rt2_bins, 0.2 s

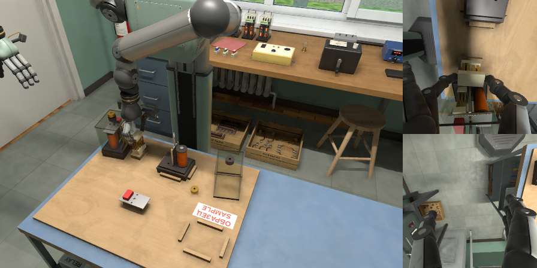R 495 -405 269, 0 0 -100, 0 100 0, 126, tips 0 -75 145, 23 74 147, 0 74 147, -23 74 147. L 441 44 107, 0 0 -100, 100 1 0, 52, tips 0 40 145, 23 -102 129, 0 -30 147, -23 -102 129. Base. Camera 1070 558 755, -71 -30 -64, -38 92 0

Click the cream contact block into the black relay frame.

0 128 128 128 128 128 128 0 128 128 128 128 128 128 128 128 128 128 128 128 128 128 128 128 128 128 189 128 122 128 128 128 128 128 126 128 128 128 128 128 128 128
